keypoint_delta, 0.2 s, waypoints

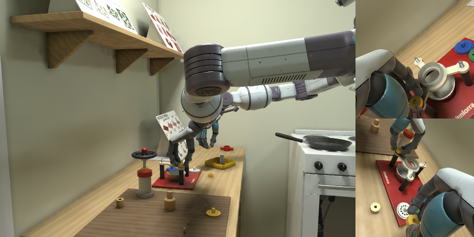R 157 313 1486, 0 100 0, -86 0 -51, 17, tips 21 39 153, 33 77 154, 8 75 154. L 15 342 1251, -1 100 -2, 91 0 -41, 17, tips 22 -38 152, 34 -75 155, 9 -77 154. Base. Camera 457, 0 12 99, 100 1 0

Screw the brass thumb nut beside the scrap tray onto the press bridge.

R500499500487500493512500508t501512497i499493497m501496498 L499499497485500503521500505t501488497i499507497m500506498 B500500500
